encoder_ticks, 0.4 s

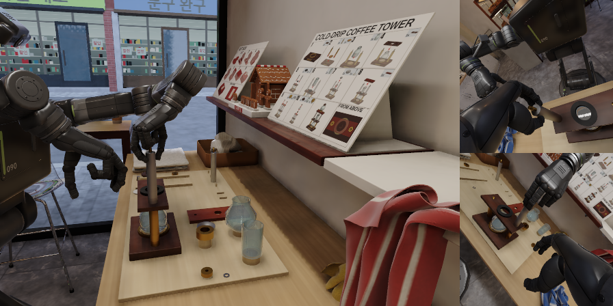R joints 138 68 -110 136 95 -62 36, 362 -181 1033, 0 1 -100, 82 57 0, 63, tips 15 8 125, 24 85 126, 6 86 126, -10 40 66, -22 39 59. L joints 104 10 -78 67 131 -104 -82, 434 -15 1055, 0 0 -100, 87 50 0, 18, tips 14 -28 124, 24 -61 126, 6 -60 126, -10 -42 56, -22 -42 51. Torso joints 236. Base. Camera 642 -770 1281, 0 96 -27, 100 1 2
3623,2822,800,3595,3129,1344,2453,63,15,8,125,24,85,126,6,86,126,-10,40,66,-22,39,59,3234,2165,1164,2807,3540,864,1114,18,14,-28,124,24,-61,126,6,-60,126,-10,-42,56,-22,-42,51,236,0,0,2048

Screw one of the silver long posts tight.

3624,2822,801,3594,3131,1343,2453,63,15,7,125,24,86,126,6,86,126,-10,40,66,-21,39,58,3250,2292,1140,2987,3498,1110,1443,21,13,-27,124,24,-64,125,6,-61,125,-10,-42,56,-22,-42,51,235,0,0,2048
